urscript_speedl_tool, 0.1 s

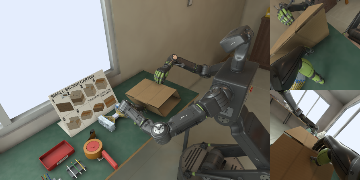R 143 790 1178, -34 83 -44, -51 -56 -66, 27, tips 15 26 125, 21 67 126, 4 70 126, -12 66 122, -28 68 109. L -17 920 953, 6 100 7, -61 9 -79, 96, tips 15 13 123, 21 -106 124, 4 -110 125, -12 -107 122, -28 -104 102. Base. Camera 942, -4 58 81, 100 6 0

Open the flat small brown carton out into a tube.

speedl(in_tool([0.001, -0.029, 0.060, 0.16, 0.00, -0.01]), a=5) # right
rq_move(201) # right
set_thumb([0.000, 0.000, 0.000]) # right
set_index([0.000, 0.000, 0.000]) # right
set_middle([-0.002, -0.018, -0.009]) # right
set_ring([0.000, 0.000, 0.000]) # right
set_little([0.000, 0.000, 0.000]) # right
speedl(in_tool([-0.003, 0.076, -0.051, 0.64, 0.00, 0.01]), a=5) # left
rq_move(0) # left
set_thumb([0.000, 0.000, 0.000]) # left
set_index([0.000, 0.000, 0.000]) # left
set_middle([0.000, 0.000, 0.000]) # left
set_ring([0.000, 0.000, 0.000]) # left
set_little([0.000, 0.000, 0.000]) # left
set_base([0.000, 0.000, 0.00])
